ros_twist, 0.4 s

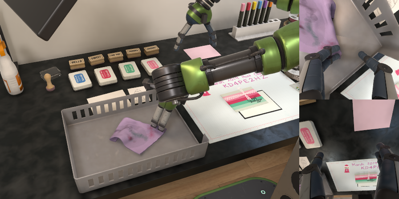R 483 86 99, 2 2 -100, -2 -100 -2, 126, tips 0 -75 146, 12 74 147, -12 74 147. L 227 311 28, 25 8 -96, 68 -72 12, 45, tips 0 32 146, 12 -30 147, -12 -30 146. Camera -361 566 623, 73 -26 -63, -34 -94 0

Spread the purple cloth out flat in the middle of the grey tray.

right_twist: {linear: {x: 0.000, y: 0.000, z: 0.000}, angular: {x: 0.00, y: 0.00, z: 0.00}}
right_gripper: {position: 0.126}
right_thumb: {thumb_x: 0.000, thumb_y: 0.000, thumb_z: 0.000}
right_index: {index_x: 0.000, index_y: 0.000, index_z: 0.000}
right_middle: {middle_x: 0.000, middle_y: 0.000, middle_z: 0.000}
left_twist: {linear: {x: -0.037, y: -0.069, z: -0.001}, angular: {x: 0.00, y: 0.00, z: 0.00}}
left_gripper: {position: 0.045}
left_thumb: {thumb_x: 0.000, thumb_y: 0.000, thumb_z: 0.000}
left_index: {index_x: 0.000, index_y: 0.000, index_z: 0.000}
left_middle: {middle_x: 0.000, middle_y: 0.000, middle_z: 0.000}
